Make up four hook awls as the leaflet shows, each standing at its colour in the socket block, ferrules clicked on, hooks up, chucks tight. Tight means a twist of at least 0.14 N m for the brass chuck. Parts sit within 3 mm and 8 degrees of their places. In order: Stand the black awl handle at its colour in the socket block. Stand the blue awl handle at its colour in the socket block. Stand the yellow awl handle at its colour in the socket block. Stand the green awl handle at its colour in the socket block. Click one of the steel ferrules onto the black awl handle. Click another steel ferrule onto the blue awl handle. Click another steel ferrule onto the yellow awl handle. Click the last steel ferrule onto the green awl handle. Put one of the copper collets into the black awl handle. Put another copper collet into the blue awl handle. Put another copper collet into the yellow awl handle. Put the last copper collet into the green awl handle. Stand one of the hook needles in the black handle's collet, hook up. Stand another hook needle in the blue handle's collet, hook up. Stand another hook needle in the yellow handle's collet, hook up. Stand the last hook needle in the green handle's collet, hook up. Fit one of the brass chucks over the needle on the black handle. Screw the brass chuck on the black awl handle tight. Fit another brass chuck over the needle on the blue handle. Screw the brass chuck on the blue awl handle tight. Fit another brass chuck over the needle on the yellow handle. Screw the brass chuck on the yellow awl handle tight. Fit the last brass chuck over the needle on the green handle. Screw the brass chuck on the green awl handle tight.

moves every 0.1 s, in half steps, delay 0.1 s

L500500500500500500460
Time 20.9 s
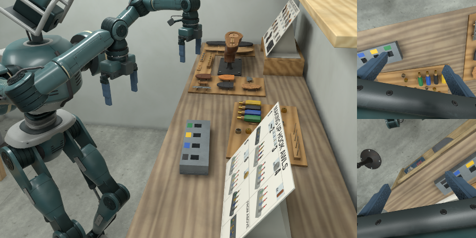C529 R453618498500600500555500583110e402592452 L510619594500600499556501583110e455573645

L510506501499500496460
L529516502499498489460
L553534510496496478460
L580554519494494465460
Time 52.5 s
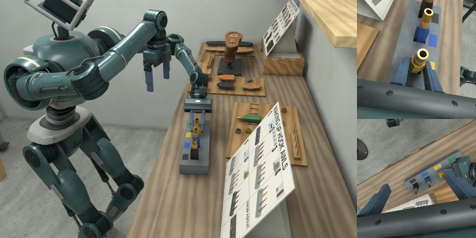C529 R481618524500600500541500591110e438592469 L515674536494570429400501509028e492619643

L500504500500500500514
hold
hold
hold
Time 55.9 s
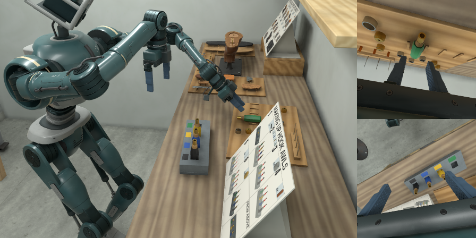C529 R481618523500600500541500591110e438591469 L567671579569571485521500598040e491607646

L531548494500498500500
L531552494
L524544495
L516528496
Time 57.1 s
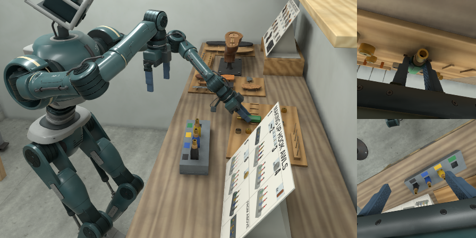C529 R481618523500600500541500591110e438591469 L574683577569571486520500598028e494613638

hold
L500490500
L500478500e499482504
L499460498495498503500
L496444493488494507500
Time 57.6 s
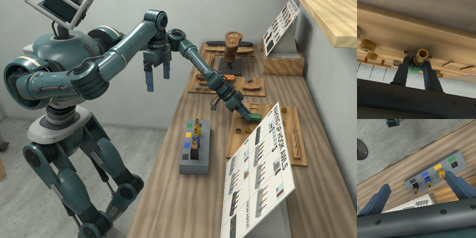C529 R481618524500600500541500591110e438591469 L574680577569571486520500598028e494612638

L488430484473486515500
L480422475457478525500
L472416469447470532500
L468414466443466539500e492472514
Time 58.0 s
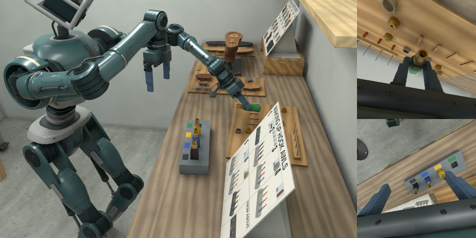C529 R481618523500600500541500591110e438591469 L571666573561576477506525597028e492607642

L463414468443466544500
L456416472447464547500
L433436472450464550500
L409456469453464553500
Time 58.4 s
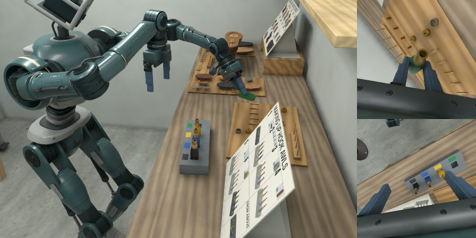C529 R481618523500600500541500591110e438592469 L562648567544580459469556577028e490602646

L386478469457464554500
L374494467460464557500e476500539
L378510468465464561500
L390524472469464564500
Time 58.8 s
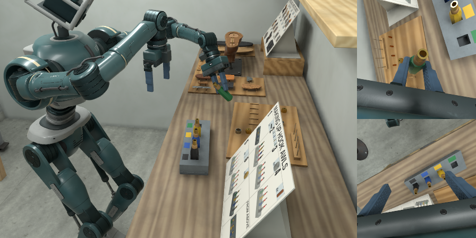C529 R481618524500600500541500591110e438592469 L538644560524580444429554546028e486602654

L411548476472466567500
L430566482474468567500
L452572486481472559500
L465566490486478546500
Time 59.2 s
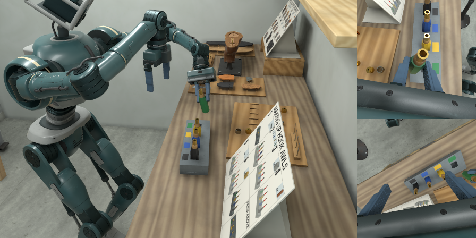C529 R481618523500600500541500591110e438592469 L521654556502574433403519518028e483607658

L479550492493486529500
L491532495498494514500
L496516499499498504500
hold
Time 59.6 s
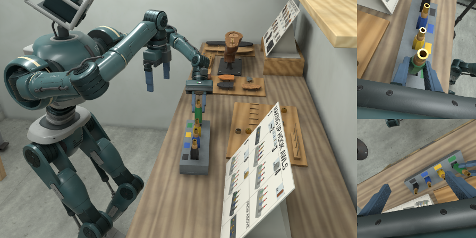C529 R481618523500600500541500591110e438592469 L517663555494571430400501509028e484612658

L500500500500500500500
hold
L500500500
L499506502
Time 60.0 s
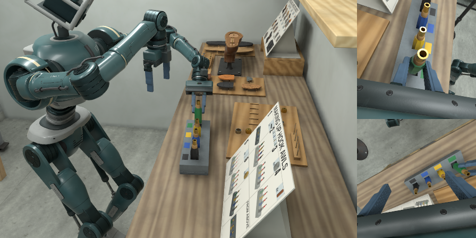C529 R481618523500600500541500591110e438592469 L517663555494571430400500509028e484612658

L499514502
L499524502498500499500
L500532500
L502536501
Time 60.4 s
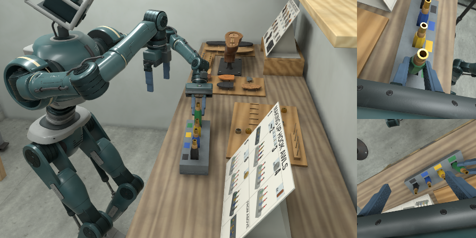C529 R481618523500600500541500591110e438592469 L517667555494570429400501509028e484613658

L502534501e504506495
L501526502e504502495
L502516501
hold
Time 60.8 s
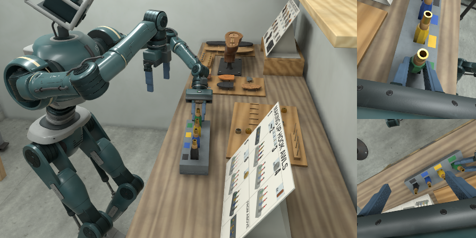C529 R481618523500600500541500591110e438592469 L517673555494570429400501509028e484615657

hold
hold
L501500502500500500515
L501500502500500500514
hold
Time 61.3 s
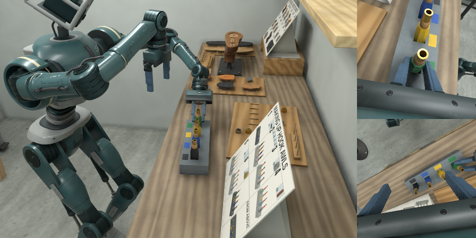C529 R481618523500600500541500591110e438592469 L517673555494570429400501509031e484615657

hold
hold
hold
L501494504
L501488511
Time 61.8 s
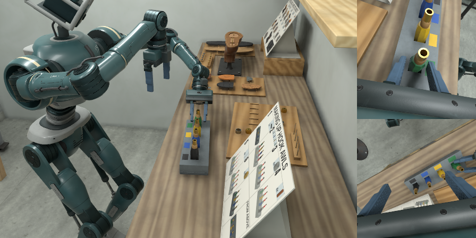C529 R481618523500600500541500591110e438592469 L517674555494570429400501509042e484615657

L500478521
L501470532502502499496
L503472553511504497500
L503480576521510494500
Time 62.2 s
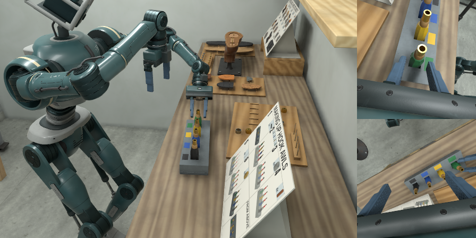C529 R481618523500600500541500591110e438592469 L517669560494571430400501510039e482614660

L504494607536518490500
L503502632550524486500
L504502643558526486500
L501498638558528488500e478480519
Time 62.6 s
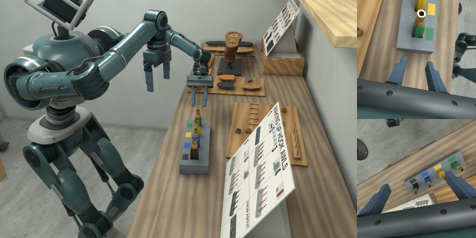C529 R481618523500600500541500591110e438592469 L518667581493586449402505521038e476610667

L501498609547522491500
L499500573533516495500
L499502537519508499500
hold
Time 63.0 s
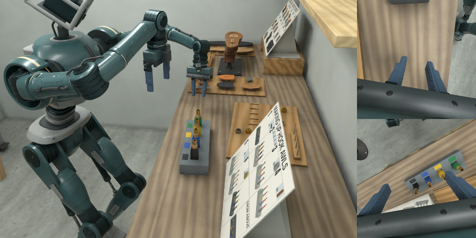C529 R481618524500600500541500591110e438592469 L519667603495598480407503538038e473608670

hold
hold
B501502497
B503506489
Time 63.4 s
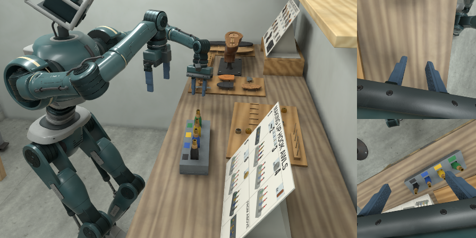C529 R481618523500600500541500591110e438592469 L519667605494598483408501539038e473608670

B506512476
B509519463
B512525452
B515529443
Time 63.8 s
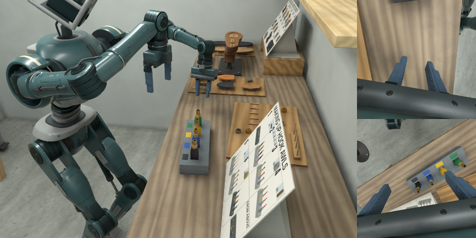C529 R482618521500600500547500589110e436592469 L525667600494598484410501544038e483608668

B517532437
B518534433
B519535432
B519534433
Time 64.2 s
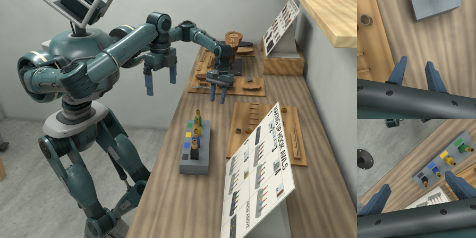C529 R484618513500600500561500579110e430592470 L541667583491598485420501560038e511608658

B517532437
B515528444
B512524452
B509518464
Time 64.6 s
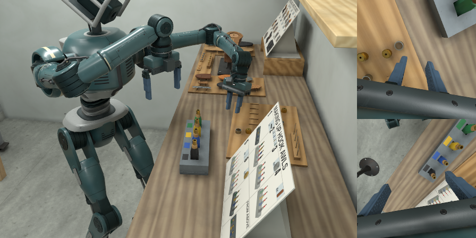C529 R486618505500600500575500566110e424592473 L554667563488598487432501573038e539608642

B506513475
B503506488
hold
hold
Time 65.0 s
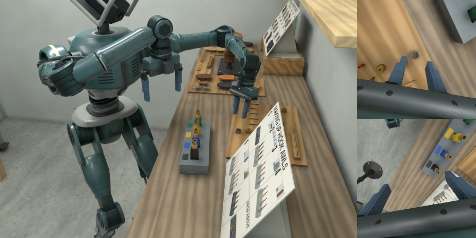C529 R486618501500600500580500560110e421592474 L558667554487598488438501579038e550608633

hold
hold
L501504498502502499500
L501508496502504499500
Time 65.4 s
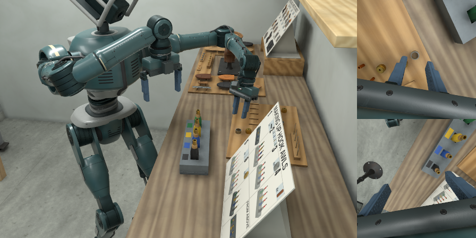C529 R485618501500600500580500560110e421592474 L558667554487598488438501579038e549608633

L501516496503506497500
L502522499503506497500
L500522500
L501518498502502499500
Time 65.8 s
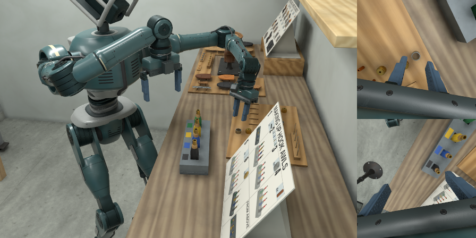C529 R485618501500600500580500560110e421592474 L558670554489599491441501581038e550608632

hold
L500504500
hold
hold
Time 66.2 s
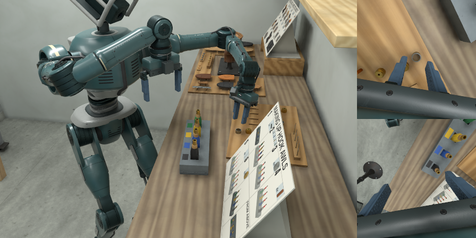C529 R485618501500600500580500560110e421592474 L559672553489599492442500581038e550608631

L499514502
L499528502
L501546502
L500554500
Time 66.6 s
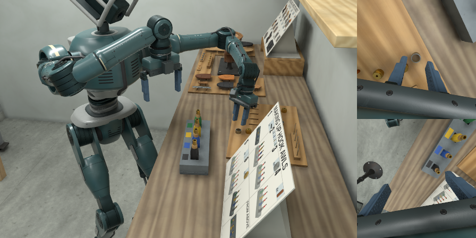C529 R485618501500600500580500560110e421592474 L558675554489599492442500581038e550609631

L500546500
L500530500
L500514500
hold
